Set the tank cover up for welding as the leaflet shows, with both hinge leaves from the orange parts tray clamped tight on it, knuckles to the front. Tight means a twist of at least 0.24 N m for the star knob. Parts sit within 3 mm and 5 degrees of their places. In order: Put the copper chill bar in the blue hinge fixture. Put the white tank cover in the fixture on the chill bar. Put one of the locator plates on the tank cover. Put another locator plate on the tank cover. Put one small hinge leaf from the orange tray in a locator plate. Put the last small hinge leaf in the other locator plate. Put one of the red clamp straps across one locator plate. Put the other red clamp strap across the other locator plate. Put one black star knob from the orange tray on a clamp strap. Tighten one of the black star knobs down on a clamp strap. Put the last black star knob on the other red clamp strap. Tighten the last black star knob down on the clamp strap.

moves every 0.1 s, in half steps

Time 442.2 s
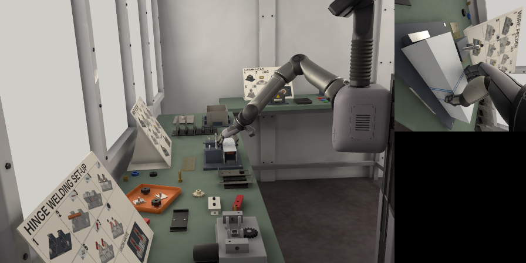C515 R531624647501592539400501501050t513507605i518569605m503570605r490570602e609534644

hold
hold
R502496496
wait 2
R502500496t499517498i500492499m500495499r500498500
Rt500499500i500499500m500499500r500499500
Rt500499500i500501500m500501500r500502500
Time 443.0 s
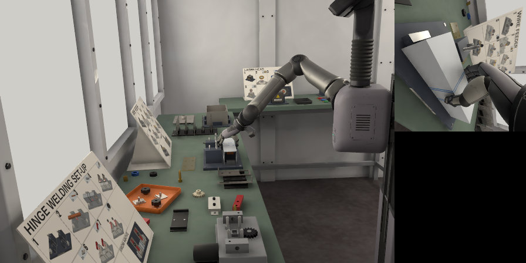C515 R531624647501592539400500501053t513505604i517570605m503570605r490570602e609535645

Rt500498500i500503500m500503500r500503500
Rt500497500i500504500m500504500r500504500
Rt500493499i500508500m500508500r500508500
Rt500492500i500508500m500508500r500509500
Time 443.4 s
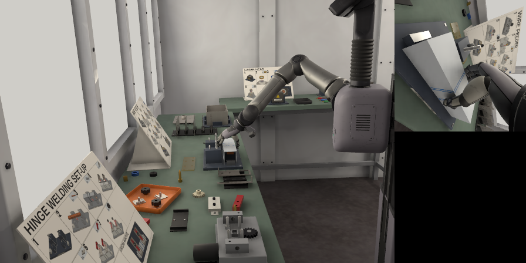C515 R531624647501592539400501501061t513502604i518575605m503575605r490575602e609535644

Rt500495500r500506500
Rt500499500i500502500
Rm501501500
R501492498t500501500
R501484498
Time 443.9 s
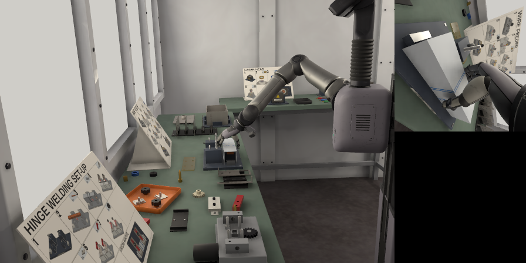C515 R531624647501592539400501501071t512497604i518581605m503581605r490581602e609534644

R501466498
R501448498
R501442498499498502500
R502448496499496502500
